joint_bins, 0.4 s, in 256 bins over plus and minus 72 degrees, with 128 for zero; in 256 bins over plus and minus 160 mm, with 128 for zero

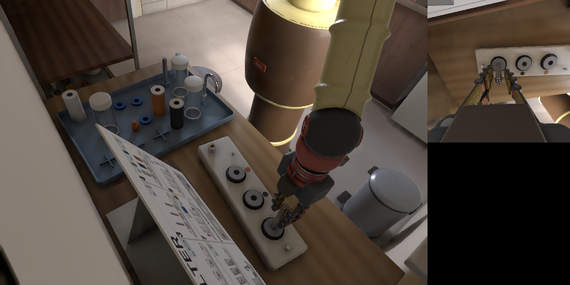R joints -42 44 26 68 0 41 49, 538 466 139, -1 0 -100, -12 -99 0, 28. Torso joints 375. Base. Camera 873 583 720, -42 -48 -77, -81 58 8

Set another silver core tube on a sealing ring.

129 117 127 135 128 134 127 54 128 128 128 128
